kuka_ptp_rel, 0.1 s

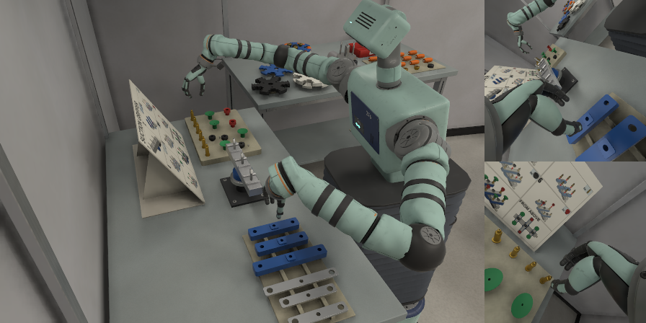R joints 61 78 -28 80 104 -84 32, 613 -438 120, -1 1 -100, 99 11 -1, 30, tips 13 18 104, 18 60 105, 4 61 105. L joints 56 74 -29 111 135 -89 -11, 462 217 83, 0 0 -100, -13 99 0, 44, tips 13 -11 104, 18 -68 106, 3 -68 105. Torso joints 181. Base. Camera 656 911 750, -13 -80 -58, -98 18 -3

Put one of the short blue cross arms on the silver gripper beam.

R: PTP_REL {A1 0.35, A2 -0.97, A3 -0.16, A4 -1.71, A5 -0.51, A6 0.32, A7 -1.25}
R: GRIP(29.5)
L: PTP_REL {A1 -1.17, A2 -0.55, A3 -0.14, A4 -0.12, A5 -1.25, A6 0.73, A7 -0.93}
